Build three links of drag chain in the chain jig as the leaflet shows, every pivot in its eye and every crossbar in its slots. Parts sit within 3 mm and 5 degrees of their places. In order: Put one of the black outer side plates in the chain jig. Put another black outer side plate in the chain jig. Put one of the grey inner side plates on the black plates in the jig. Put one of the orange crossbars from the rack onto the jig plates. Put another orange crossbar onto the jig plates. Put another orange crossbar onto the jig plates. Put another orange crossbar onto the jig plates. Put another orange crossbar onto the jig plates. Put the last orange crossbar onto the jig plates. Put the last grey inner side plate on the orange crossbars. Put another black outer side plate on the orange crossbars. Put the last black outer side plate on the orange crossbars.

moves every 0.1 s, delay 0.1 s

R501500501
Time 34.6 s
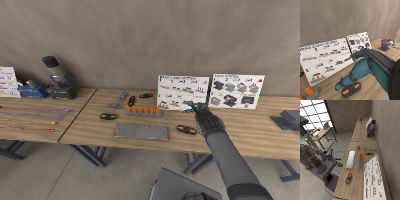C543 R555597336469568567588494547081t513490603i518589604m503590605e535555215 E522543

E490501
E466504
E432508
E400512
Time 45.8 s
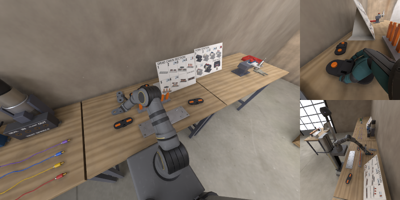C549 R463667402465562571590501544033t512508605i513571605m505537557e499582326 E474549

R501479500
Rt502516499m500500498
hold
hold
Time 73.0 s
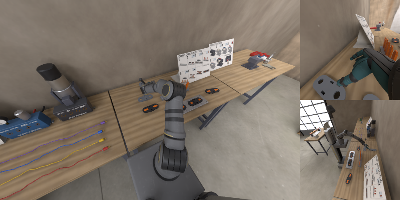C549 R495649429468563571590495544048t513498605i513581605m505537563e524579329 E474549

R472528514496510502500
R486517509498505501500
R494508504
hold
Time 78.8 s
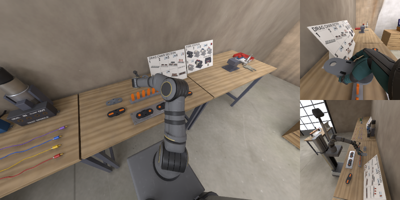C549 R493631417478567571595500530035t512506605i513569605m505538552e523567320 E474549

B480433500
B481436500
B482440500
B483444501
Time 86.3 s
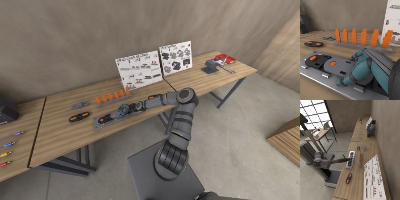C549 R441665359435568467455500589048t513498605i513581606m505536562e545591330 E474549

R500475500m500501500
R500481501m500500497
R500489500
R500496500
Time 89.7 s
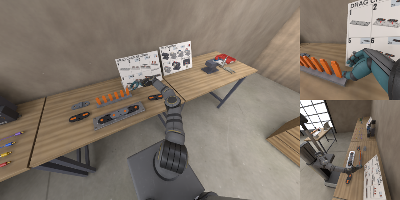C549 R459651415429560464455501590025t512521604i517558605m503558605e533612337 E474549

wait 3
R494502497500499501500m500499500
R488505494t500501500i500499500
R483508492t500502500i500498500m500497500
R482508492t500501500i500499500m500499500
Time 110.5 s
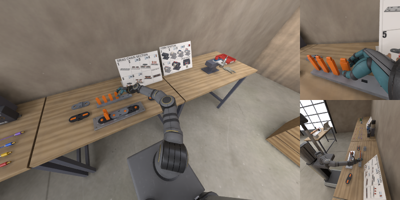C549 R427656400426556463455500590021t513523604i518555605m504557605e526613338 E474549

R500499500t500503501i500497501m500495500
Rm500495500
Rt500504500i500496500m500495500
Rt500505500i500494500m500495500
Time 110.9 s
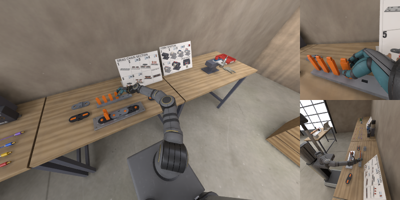C549 R427656400426556463455500590015t513525605i518553606m504553605e526612338 E474549

Rt500506500i500494500m500495500
Ri500494500m500495500
Rt500505500i500493500m500495500
Rt500503499i500497499m500499499
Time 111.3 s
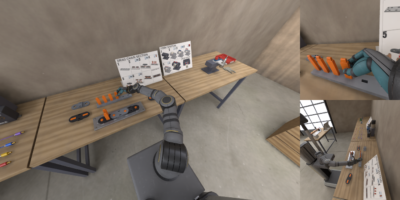C549 R427656400426556463455500590007t513529605i518548606m504548606e526612338 E474549

hold
R500499500
R500494500
R500488500i499498499
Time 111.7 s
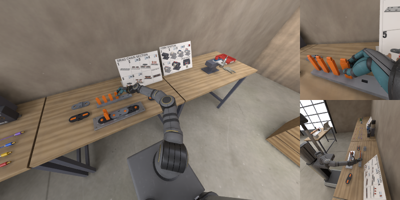C549 R427655400426556463455500590006t513529605i518547606m504548605e526612338 E474549

R500480500
R500476500
R500481500
hold
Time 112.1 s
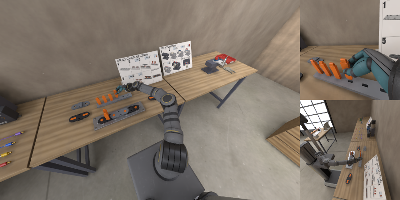C549 R427649400426556463456500590006t513529605i518547606m504548605e526609338 E474549

R501497500
hold
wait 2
R506498482
R512496464499499500500
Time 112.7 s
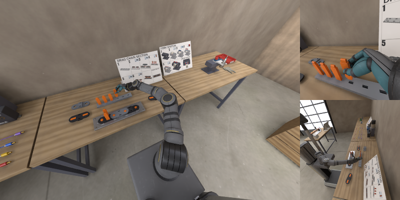C549 R427648400426556463455500590006t513529605i518547606m504548605e527607337 E474549

R517495450
R519495447
R518495447499499500500
R518495447
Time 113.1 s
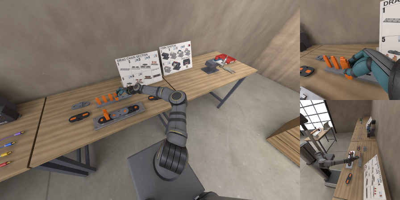C549 R431646388426556463455500589006t513529605i518547606m504548605e539600334 E474549

R518496447
R517498450499499500500
R511505465
R505513482
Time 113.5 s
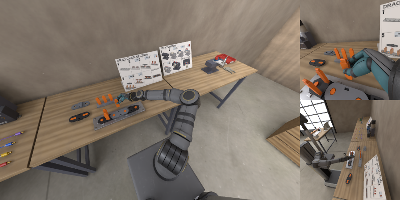C549 R438645367426556462455501589006t513529605i518547606m504548605e550592328 E474549

R501513495
hold
hold
hold
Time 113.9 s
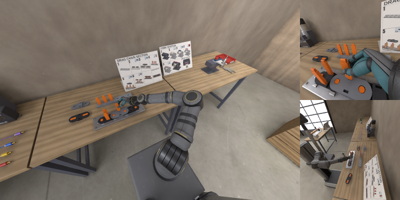C549 R439648363426555461454501589006t513529605i518547606m504548605e552593327 E474549

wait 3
R499502501
R498504501
R497505501
R497506501
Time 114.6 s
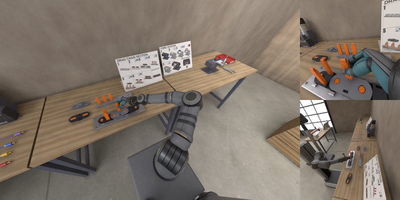C549 R439649363426555461454502589006t513529605i518547606m504548605e552594328 E474549

R498506501
R499507501
R500507500499500499500
R501507500
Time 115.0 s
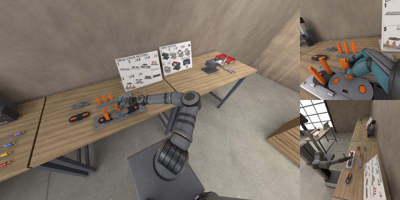C549 R438652363426555461454502589006t513529605i518547606m504548605e551595329 E474549

hold
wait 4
Rt500502500i500499500
Rt499500500i500499500m500499500
Rt500499500i500501500m500501500
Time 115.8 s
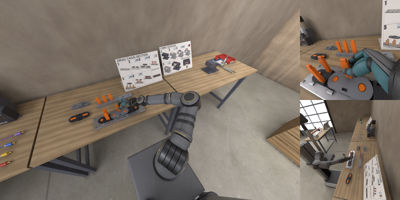C549 R439653363427556461454503589007t513529605i518548606m504548605e551596329 E474549

Rt500498500i500502500m500502500
Rt500498500i500503500m500503500
Rt500497500i500503500m500504500
Rt500496500i500506500m500505500
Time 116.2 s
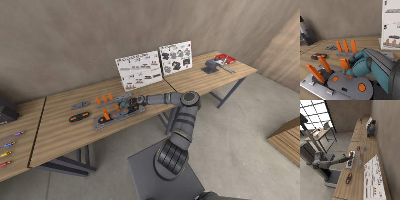C549 R439653363427556461454503589011t513527605i518550606m504550605e551596329 E474549

hold
Rt500498499
hold
hold
hold
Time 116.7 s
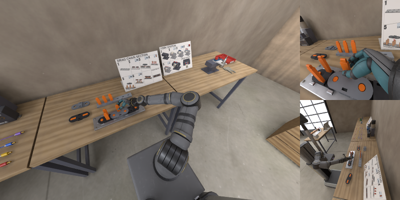C549 R439653363427556461454503589019t513523604i518555606m504555605e551596329 E474549

R506496503
R516489509
R519485518t500497500i500503499m500504500
R512485528
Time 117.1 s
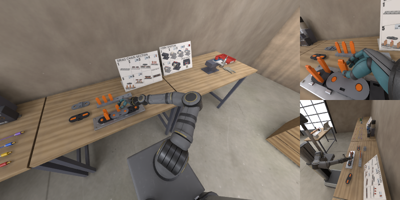C549 R442651365427556461454503589019t513523604i518555606m504555605e552596328 E474549

R498490537501500500500i500503500
R484496543
R477501546501501501500e467521520
R473503547e463524519
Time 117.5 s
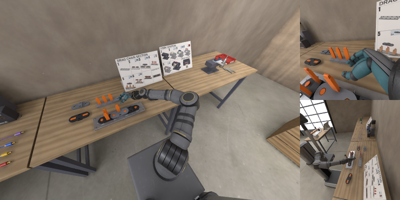C549 R440648378427556461454502589026t512520604i518559606m504559605e550597330 E474549

R473504547
R472504547501501500500
R473505539
R475506525
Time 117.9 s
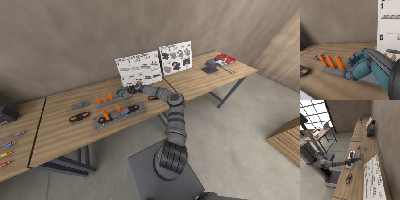C549 R431650394427556461454502589026t512520604i518559606m504559605e536606336 E474549

R481506511
hold
R496501501
hold
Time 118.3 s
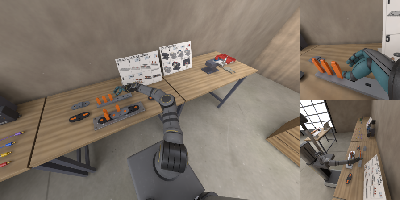C549 R425652398426556462455501589026t512520604i518559606m504559605e525610338 E474549

hold
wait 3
R492503496t500501500i500498500
R483508491501501501500
R476511488t500502500i500497500m500498500
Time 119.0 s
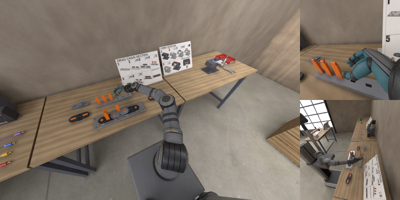C549 R424652398426556462455501589025t512520604i518558606m504559605e524610338 E474549

R476511488m500499500
R484507492
R492504495
Rt500501500i500499499m500499500
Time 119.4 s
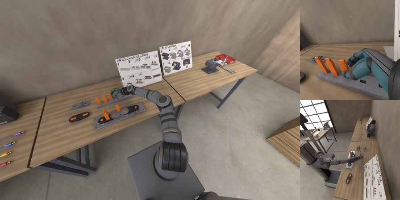C549 R417655395425556463456500590022t513522604i518556606m504558605e520612338 E474549

Ri500497500m500498500
R500499500t500504500i500495500m500495500
Rm500495500
Rt500504500i500494500m500495500
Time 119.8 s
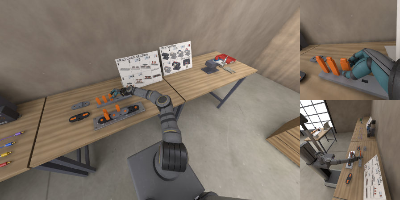C549 R416656394425556463456500590020t513523604i518554605m504556605e520612338 E474549

Rt500503500i500494500m500495500
Rt500503500i500494500m500495500
Rt500503500i500494500m500495500
Rt500499500i500498499m500495500
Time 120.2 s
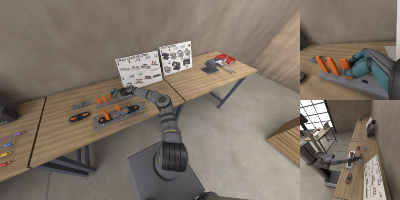C549 R416656394425556463456500590008t513527604i518547606m504549605e520612338 E474549

Ri500499499m500495500
Rt500503499i500495498m500499499
R500499500i500497499
R500494500
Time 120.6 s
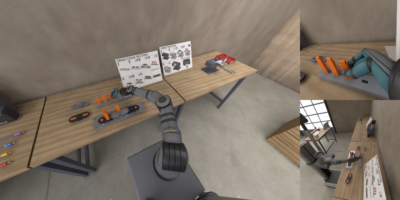C549 R416656394425556463456500590007t513525605i518543606m504545606e520612338 E474549

R500488500
R501480500
R501476500
R501481500
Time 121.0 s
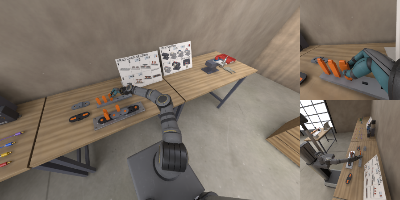C549 R416652394426556463456500590007t512525605i518542605m504546605e520609338 E474549

hold
hold
hold
R508482489499501499500
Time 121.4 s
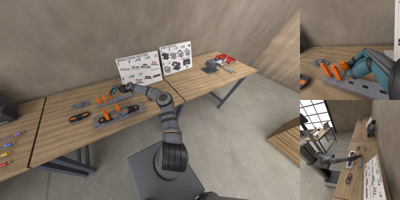C549 R416648394425556463456500590007t512525605i518542605m504546605e521606338 E474549

R517465476498502498500
R525454466497503498500
R527455461496503497500
R529460458495503497500
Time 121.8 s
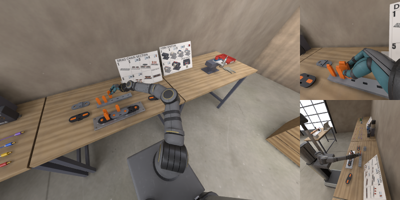C549 R420638388425556464458502591007t512525605i518542605m504546605e528594335 E474549

R532467454494503496500
R535478450493504496500
R536490448493504496500
R533509451494504496500
